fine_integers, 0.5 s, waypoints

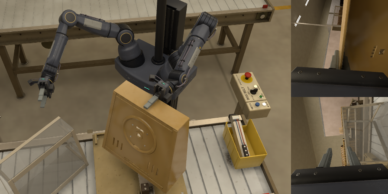R 724 -200 331, 80 59 1, 1 1 -100, 40. L 584 342 551, 100 -5 3, 3 1 -100, 4. Camera 1305 833 1628, -54 -37 -76, -59 81 2
72379,-19982,33068,-14336,7267,-7301,3989,58406,34195,55099,-11546,12239,-12486,391

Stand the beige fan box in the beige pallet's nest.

72362,-20002,33081,-14333,7263,-7302,3989,62210,29723,55278,-9199,14548,-15406,17
